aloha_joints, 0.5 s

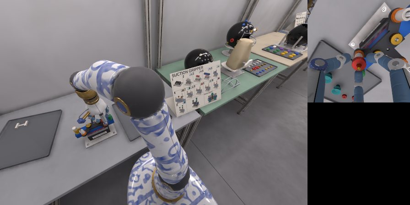R joints -29 14 -7 103 2 64 11, 446 168 148, 0 0 -100, 98 20 0, 35, tips 0 -26 147, 22 13 147, -22 13 147. Torso joints 513. Base. Head -30 47. Camera 9 111 657, 59 -34 -73, -50 -87 0
[-0.508, 0.242, -0.114, 1.792, 0.029, 1.110, 0.187, 0.25, 0.000, -0.026, 0.147, 0.022, 0.013, 0.147, -0.022, 0.013, 0.147, 0.513, 0.000, 0.000, 0.000, -0.524, 0.819]

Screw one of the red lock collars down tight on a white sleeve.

[-0.430, 0.238, -0.023, 1.796, 0.006, 1.106, -0.886, 0.25, 0.000, -0.026, 0.147, 0.022, 0.013, 0.147, -0.023, 0.013, 0.147, 0.513, 0.000, 0.000, 0.000, -0.524, 0.819]
